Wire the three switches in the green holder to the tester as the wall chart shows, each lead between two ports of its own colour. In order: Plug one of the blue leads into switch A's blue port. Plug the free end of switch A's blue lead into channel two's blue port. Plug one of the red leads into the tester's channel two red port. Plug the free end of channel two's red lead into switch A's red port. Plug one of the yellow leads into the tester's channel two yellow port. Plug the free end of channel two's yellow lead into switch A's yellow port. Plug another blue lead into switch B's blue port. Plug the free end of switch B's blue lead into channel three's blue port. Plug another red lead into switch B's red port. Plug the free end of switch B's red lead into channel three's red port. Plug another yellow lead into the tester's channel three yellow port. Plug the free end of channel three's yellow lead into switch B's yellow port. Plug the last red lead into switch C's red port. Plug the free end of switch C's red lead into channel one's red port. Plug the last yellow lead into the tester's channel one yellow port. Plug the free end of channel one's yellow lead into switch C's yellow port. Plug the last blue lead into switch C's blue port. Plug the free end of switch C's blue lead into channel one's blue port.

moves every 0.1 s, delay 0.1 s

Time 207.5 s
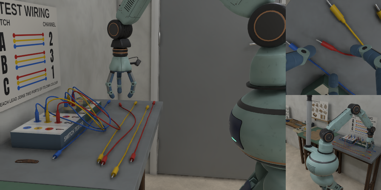C512 R479561541499600505517505402061t500460647i533519650m468519650e529438501

Ri494496500m506496500
R500501500i494496500m506496499
R499510500i494496499m507496499
R499519499500499500500i494496499m507496499
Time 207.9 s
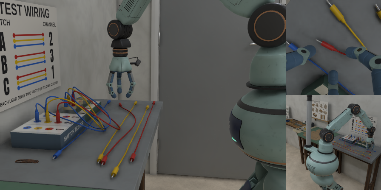C512 R479562541499600505517505402050t500460647i526515649m475514649e529438501

R499521500i493496499m506497499
R499517501i494497499m506497499
R500514501i494497499m507497499
R500510500i494497499m506496499
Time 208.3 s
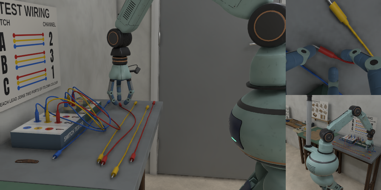C512 R478570541499600504518504402039t500460647i519511648m482510648e526443503

R500507500i494497499m505497499
R500505499i495497499m503498499
hold
Ri496497498m502499498
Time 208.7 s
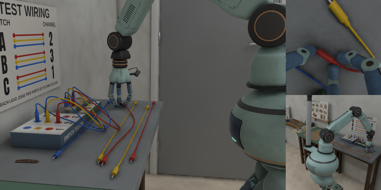C512 R478572541499600505518505402030t500460647i513507647m487507647e525445503

Rt500501500i495498498m503499498
Ri495498498m502500499
Rt500502500i497499500m502499500
Rt500503500i496498500m504498500
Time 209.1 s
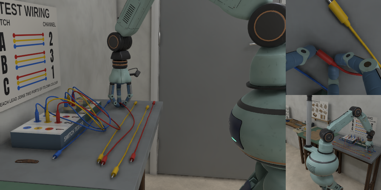C512 R478573541499600505518505402025t500460647i509505645m490506645e525445503

Rt500504500i496497500
Rt500504500i497498500m503498500
Ri497497500m504497500
hold
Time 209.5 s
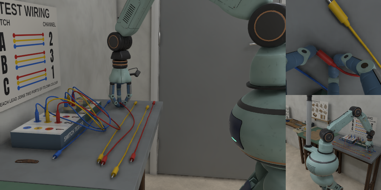C512 R478572541499600505518505402022t500461647i507504647m492505646e525445503

Rt500504499i497497500
Rt500502498i498497499m503498499
Rt500500498i500498499
Rt500497499i502500500m501500500
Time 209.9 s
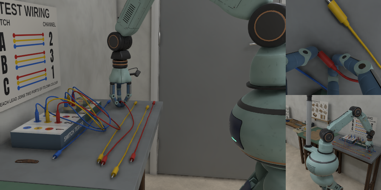C512 R478572541499600505518505402016t500464646i505502647m494503647e525445503

Rt500495500i504502500m499502500
Rt500497501i503504500m497503500
Ri502505500
Rt500501501i502506501m496503501
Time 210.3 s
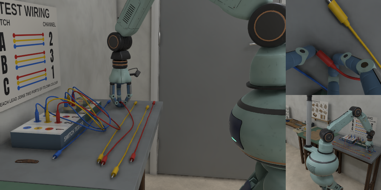C512 R478573541499600505518505402021t500459646i508503646m494504646e525445503

Ri500505502m496502502
R500500500501500500500
R501500500509500501500t500501501i497499502m498500503
R501499500517500503500i497496501m499499502
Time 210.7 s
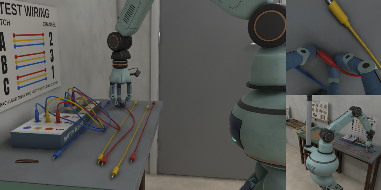C512 R478572542499600507518507402024t500461646i507508647m491506647e525445503

R501499498521500504500i498492500m501496501
R500499499520500504500i500491498m503495499
R500499498518500504500t500499500i501498499m505495498
R500500500499500500500i501502499m504498497
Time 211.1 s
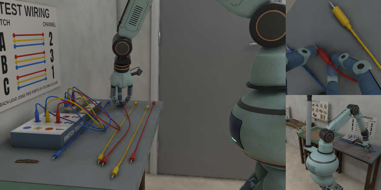C512 R479571542494594534517535408019t500461647i506500647m492502648e524441496

Rm501501499
Ri500503500m499503500
hold
hold
